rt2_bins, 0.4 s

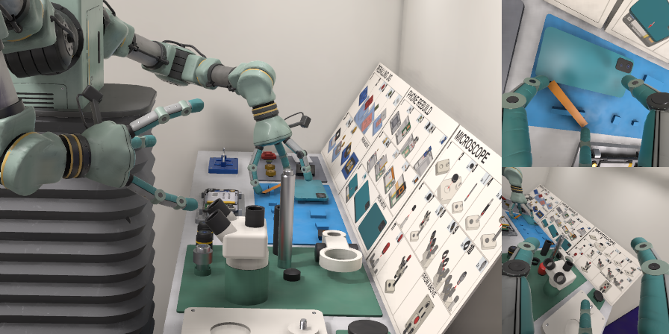R 284 -423 1029, 82 57 -7, 57 -82 3, 142, tips 0 -82 147, 71 41 147, -71 41 147. L 499 267 799, 30 -15 -94, 70 -63 33, 119, tips 0 68 147, 58 -34 147, -59 -34 146. Base. Camera 348 -1605 1313, 4 97 -25, 100 -3 3

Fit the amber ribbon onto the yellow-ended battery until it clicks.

0 128 128 128 128 128 128 0 128 128 128 128 128 128 128 128 128 128 128 127 128 128 128 75 128 117 128 120 132 128 137 132 128 128 128 128
